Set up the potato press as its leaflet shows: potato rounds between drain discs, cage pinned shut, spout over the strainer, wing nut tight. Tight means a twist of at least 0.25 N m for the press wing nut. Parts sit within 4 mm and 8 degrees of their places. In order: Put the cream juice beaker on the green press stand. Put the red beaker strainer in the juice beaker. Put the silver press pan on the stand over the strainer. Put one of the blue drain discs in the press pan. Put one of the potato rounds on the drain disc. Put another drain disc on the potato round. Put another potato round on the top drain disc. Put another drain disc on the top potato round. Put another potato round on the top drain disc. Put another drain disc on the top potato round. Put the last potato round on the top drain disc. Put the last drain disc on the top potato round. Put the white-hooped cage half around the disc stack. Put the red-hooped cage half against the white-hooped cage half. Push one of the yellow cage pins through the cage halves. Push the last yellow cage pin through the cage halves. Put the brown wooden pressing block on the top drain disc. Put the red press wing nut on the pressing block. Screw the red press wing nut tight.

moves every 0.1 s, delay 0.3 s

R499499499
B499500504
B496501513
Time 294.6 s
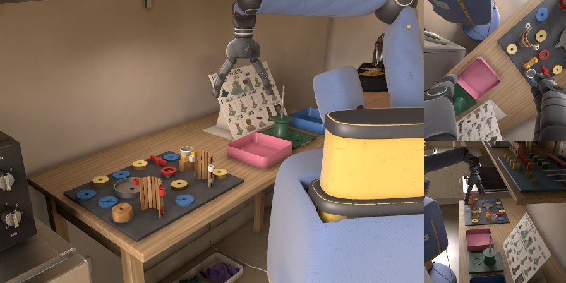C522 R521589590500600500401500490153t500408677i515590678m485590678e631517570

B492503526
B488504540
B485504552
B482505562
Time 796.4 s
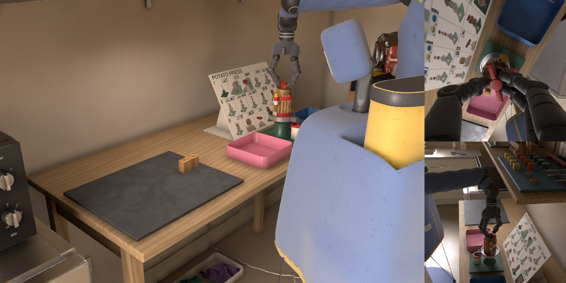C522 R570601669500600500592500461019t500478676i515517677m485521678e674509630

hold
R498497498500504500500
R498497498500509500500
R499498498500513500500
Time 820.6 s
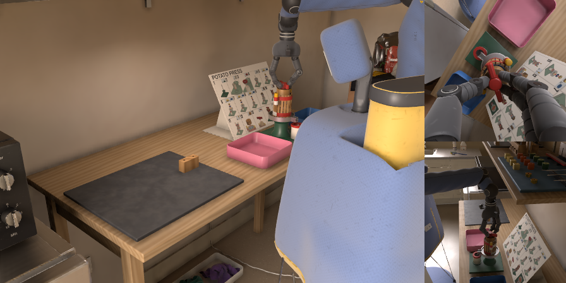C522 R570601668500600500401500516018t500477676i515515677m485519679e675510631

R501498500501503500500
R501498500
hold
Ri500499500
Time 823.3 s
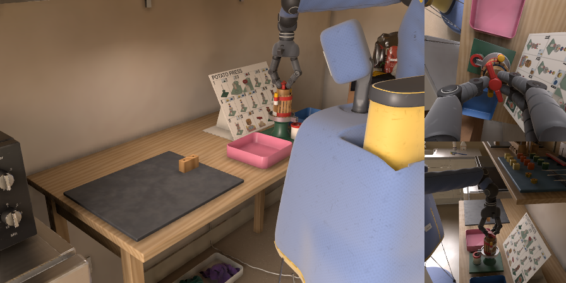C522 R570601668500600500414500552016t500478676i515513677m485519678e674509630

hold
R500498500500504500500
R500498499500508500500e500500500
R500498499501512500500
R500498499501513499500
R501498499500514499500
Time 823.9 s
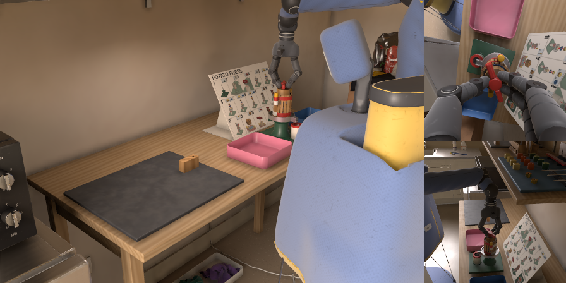C522 R570601668500600500415500553016t500478676i515513677m485519678e674509630

R501498499500514500500
R501498499500513500500
R502498499500511500500
Ri500493497m500474488
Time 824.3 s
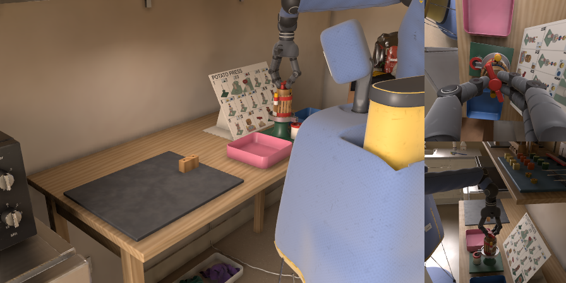C522 R569601668500600500425500566017t500478676i515513677m485520678e674509630

R502498500
R502498500500502499500
hold
hold
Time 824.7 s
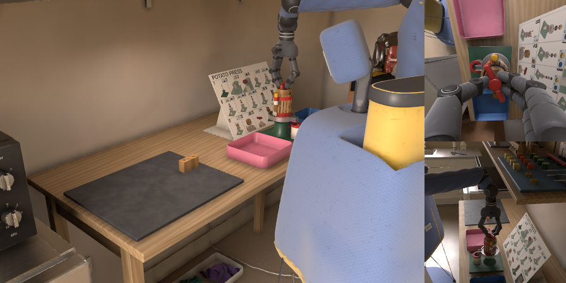C522 R569601668500600500434500575017t500478676i515512677m485521679e675511632

hold
hold
R502498500500506500500
R502498499500510500500e500500501
R502498500500511500500i500494498m500473488
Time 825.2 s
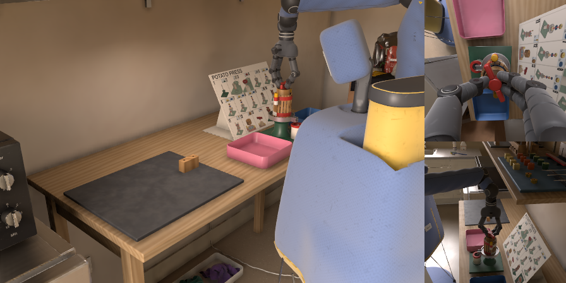C522 R569601668500600500434500575017t500478676i515512677m485521678e675511632

R502498500500511499500
hold
hold
hold
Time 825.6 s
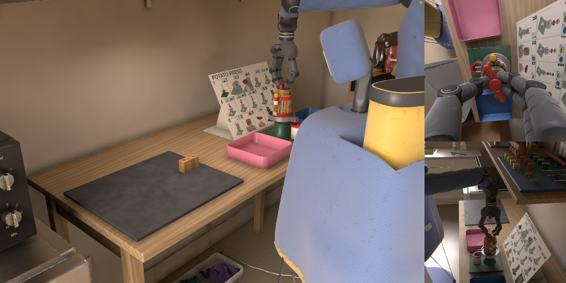C522 R569601668500600500441500581017t500478676i515512677m485521678e675510632

hold
hold
Ri500496498
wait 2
Rt500511496i500498499m500485494
Rt500499500i500499500m500499500
Rt500498500i500501500m500501500
Rt500497500i500503500m500502500
R502499499t500497500i500504500m500502500
Rt500493500i500513500m500506499
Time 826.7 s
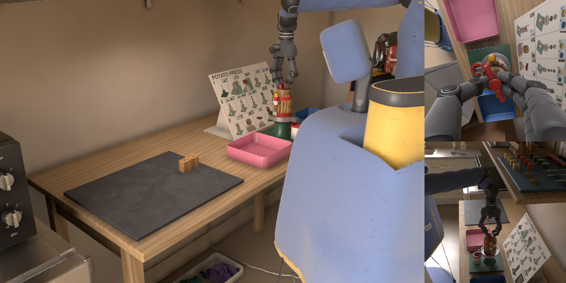C522 R569601668500600499445500584019t500476676i515513677m485523679e675511632

Rt500484500i500524500m500515498
Rt500477500i500534499m500525497
Rt500475500i500529500m500526499
Rt500485500i500517500m500516500
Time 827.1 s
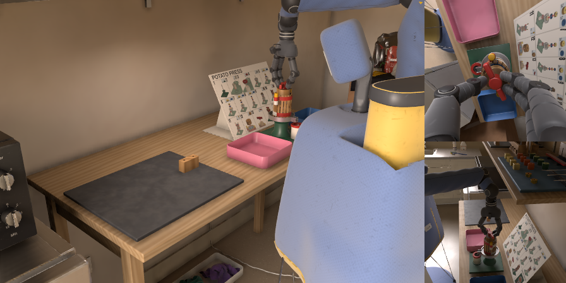C522 R570601668500600499446501584032t500471676i515521677m485528679e675511632

Rm500506501
hold
hold
hold
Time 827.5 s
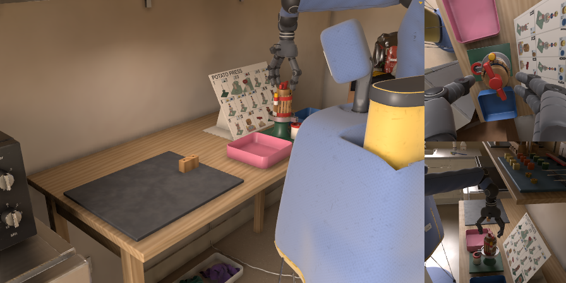C522 R570601668500600499447501585085t500446677i515552678m485553678e674511632

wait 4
R500495497t500492500i500508500m500508500e501497496
R500492495t500483500i500517500m500516500e501492489
R501486492t500479500i500522500m500521500e501487482
R503483491i500516500e502488482
R506482486e507491486
R508483481t500497500e512495488
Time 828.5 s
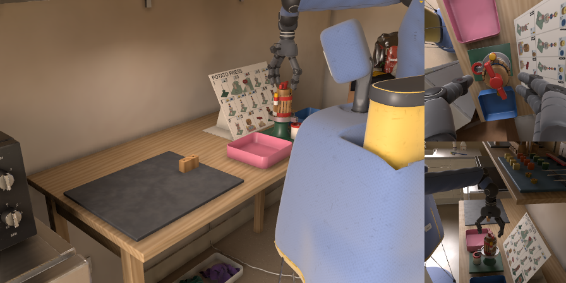C522 R570600668500600499447501585098t500439677i515559678m485560678e674509630

R511484475t500498500e516496487
R513484470t500499500e519497486
R513485466500499500500e520497486
R512486463500497500500e520497485
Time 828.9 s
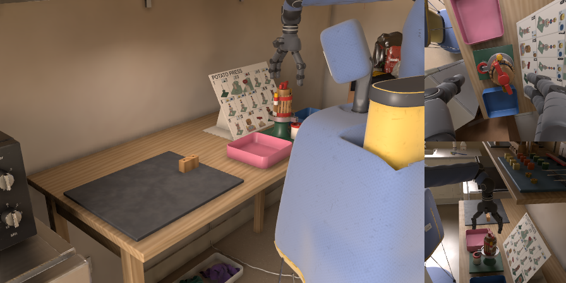C522 R572593663500600500446500584129t500424677i515575678m485575678e677504623

R510488462500494500500e517497485
R508489461499492499500e515497486
R507488460499491499500e514497486
R507488462499491500500e514497486
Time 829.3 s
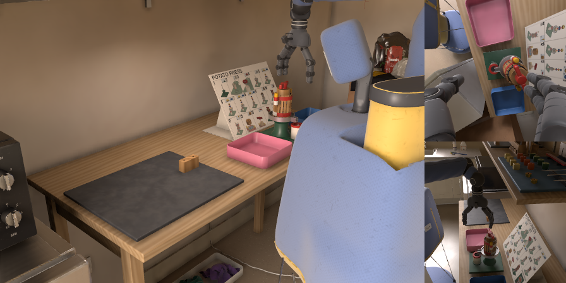C522 R578588650500600500445500584130t500423677i515575678m485575678e685503616

R506489466499492500500e513498487
R506490470499493500500
R504492476499495499500
R503494480499496499500
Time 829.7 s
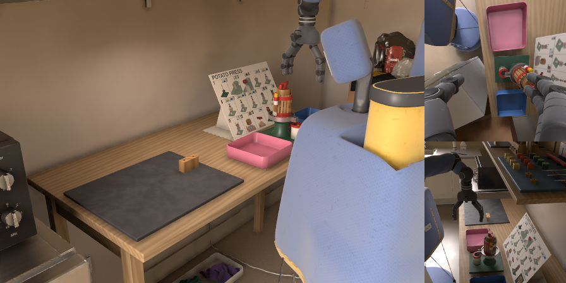C522 R582583634500600501435500576130t500423677i515575678m485575678e692501609

R502496485499496500500
R502497489500497500500
R501498493
hold
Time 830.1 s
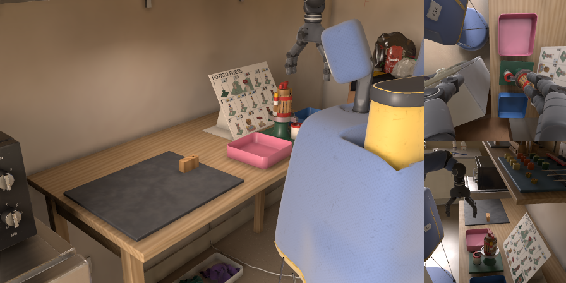C522 R584580624500600500429500571130t500423677i515575678m485575678e695500605

hold
hold
R500499499
hold
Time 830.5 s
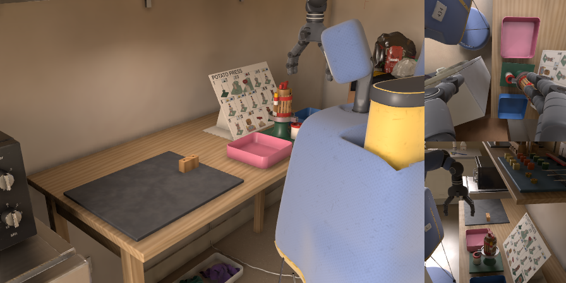C522 R585580621500600500428500569130t500423677i515575678m485575678e696500604

hold
hold
hold
hold
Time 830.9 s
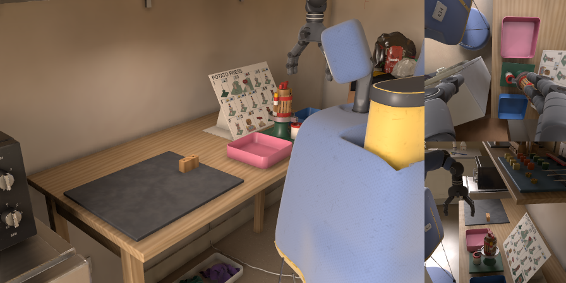C522 R585580621500600500428500569130t500423677i515575678m485575678e696500604

hold
hold
hold
hold
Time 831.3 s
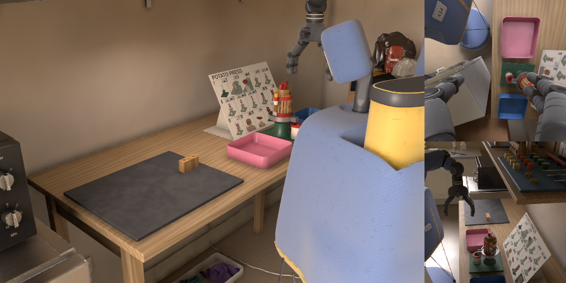C522 R585580621500600500428500569130t500423677i515575678m485575678e696500604

hold
hold
hold
hold
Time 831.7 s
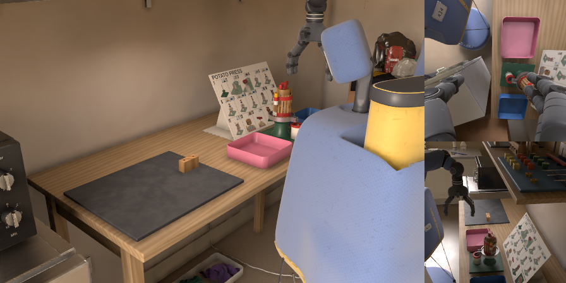C522 R585580621500600500428500569130t500423677i515575678m485575678e696500604

done
